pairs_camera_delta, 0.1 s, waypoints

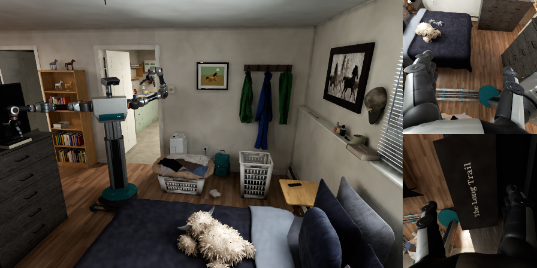R -1706 15 2156, -4 99 17, -96 -8 25, 126, tips 0 -76 145, 23 74 147, 0 74 147, -23 74 147. L -574 -536 2509, -14 79 -60, -99 -5 16, 126, tips 0 76 145, 23 -74 147, 0 -74 147, -23 -74 147. Base. Camera 1843, 0 -96 -30

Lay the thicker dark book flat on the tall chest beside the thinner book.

R: position x=+15 y=-24 z=-3 rotation rx=-5.4 ry=+11.2 rz=+3.0 thumb thumb_x=+0 thumb_y=+0 thumb_z=+0 index index_x=+0 index_y=+0 index_z=+0 middle middle_x=+0 middle_y=+0 middle_z=+0 ring ring_x=+0 ring_y=+0 ring_z=+0 | L: position x=+0 y=+1 z=+0 | base forward=+0 left=+0 turn_left=+0.0
